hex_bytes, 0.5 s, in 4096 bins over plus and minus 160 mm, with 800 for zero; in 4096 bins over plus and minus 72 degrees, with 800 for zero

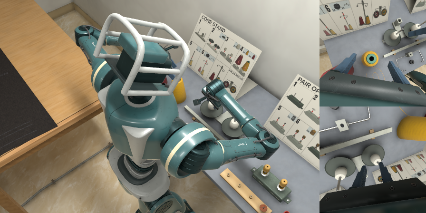R 179 1137 924, 5 92 38, -60 -27 75, 36. L 8 1079 1076, 48 88 2, 7 -1 -100, 92. Base. Camera 1271, -5 78 63, 100 6 0

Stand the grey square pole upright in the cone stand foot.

9495BA7DE7A1974DBEABE800800800800800800292800800800
